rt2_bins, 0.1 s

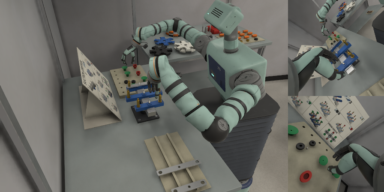R 537 -380 89, 0 0 -100, 99 12 0, 27, tips 13 20 104, 18 60 106, 3 59 105. L 484 137 194, -1 2 -100, -13 99 2, 36, tips 12 -15 104, 18 -63 105, 4 -64 105. Base. Camera 656 911 750, -13 -80 -58, -98 18 -3

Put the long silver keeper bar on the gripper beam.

0 128 128 128 128 128 128 169 128 128 128 128 128 128 128 128 128 125 145 126 124 126 128 141 128 128 128 128 128 128 128 128 128 128 128 128
